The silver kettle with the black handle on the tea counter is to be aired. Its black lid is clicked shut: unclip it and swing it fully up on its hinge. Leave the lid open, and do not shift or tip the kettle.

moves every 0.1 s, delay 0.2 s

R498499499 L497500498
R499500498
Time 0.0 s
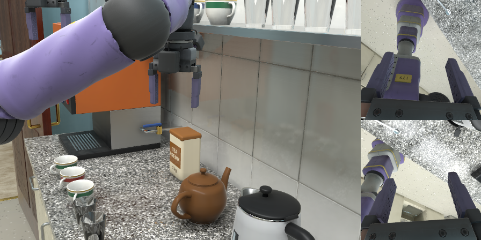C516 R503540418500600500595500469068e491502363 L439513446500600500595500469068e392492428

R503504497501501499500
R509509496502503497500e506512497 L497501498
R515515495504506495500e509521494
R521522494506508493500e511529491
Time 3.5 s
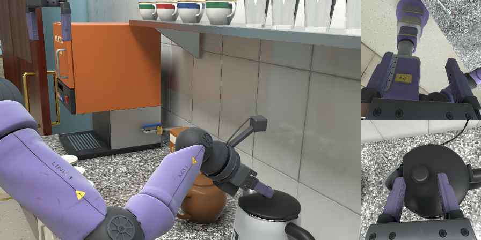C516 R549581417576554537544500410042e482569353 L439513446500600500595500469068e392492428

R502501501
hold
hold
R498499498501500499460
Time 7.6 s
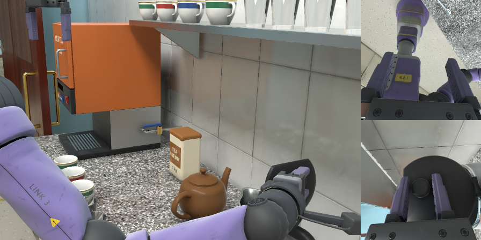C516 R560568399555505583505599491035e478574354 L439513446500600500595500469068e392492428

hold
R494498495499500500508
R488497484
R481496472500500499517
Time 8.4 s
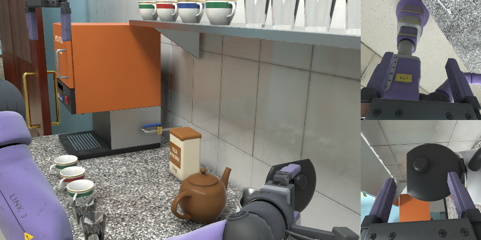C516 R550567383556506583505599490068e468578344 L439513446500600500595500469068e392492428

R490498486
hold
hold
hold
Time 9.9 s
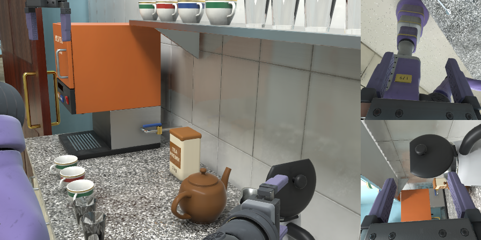C516 R544566375555505583505599490068e464578341 L439513446500600500595500469068e392493428

done
